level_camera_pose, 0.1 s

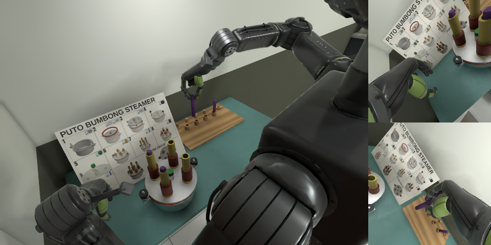R 12 361 617, 0 100 0, -91 0 41, 9, tips 14 35 123, 23 58 125, 6 59 125, -10 42 58, -22 41 53. L -246 497 260, 0 100 0, 35 0 -94, 41, tips 15 -19 124, 23 -75 125, 6 -75 125, -10 -40 66, -22 -39 60. Base. Camera 1470, -4 62 78, 100 6 0
R503590404500600500409500541009t500500500i500500500m500500500r500500500l500500500 L439624315500600500535500406041t500500500i500500500m500500500r500500500l500500500 B500500500

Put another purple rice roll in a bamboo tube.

R500587396500600500408500540000t499503499i500499500m500498499 Li500501500l500501500
